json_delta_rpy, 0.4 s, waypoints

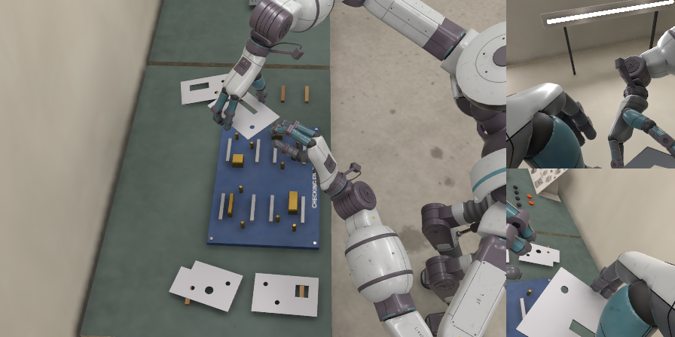R 796 19 1160, 1 -3 -100, 71 70 -1, 106, tips 21 -4 154, 30 122 155, 6 122 154. L 699 122 1178, 91 -40 0, -1 -2 -100, 42, tips 22 -27 153, 30 -89 154, 6 -90 154. Base. Camera 653 1089 2342, 7 -60 -80, -100 -7 -4

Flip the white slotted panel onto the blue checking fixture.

{"right": {"position": {"x": 14.6, "y": 46.8, "z": 21.0}, "rotation": {"roll": 1.2, "pitch": 0.6, "yaw": 19.8}, "grip": 0.76, "thumb": {"thumb_x": 0.1, "thumb_y": 12.6, "thumb_z": 1.6}, "index": {"index_x": -0.5, "index_y": -8.7, "index_z": 1.3}, "middle": {"middle_x": 0.1, "middle_y": -4.2, "middle_z": 0.1}}, "left": {"position": {"x": -0.8, "y": -0.8, "z": -0.4}, "rotation": {"roll": 0.0, "pitch": -0.1, "yaw": 0.6}, "thumb": {"thumb_x": -0.1, "thumb_y": 0.8, "thumb_z": 0.0}, "index": {"index_x": 0.0, "index_y": 0.1, "index_z": 0.3}, "middle": {"middle_x": 0.0, "middle_y": -1.0, "middle_z": 0.3}}, "base": {"forward": 0.0, "left": 0.6, "turn_left": 0.0}}
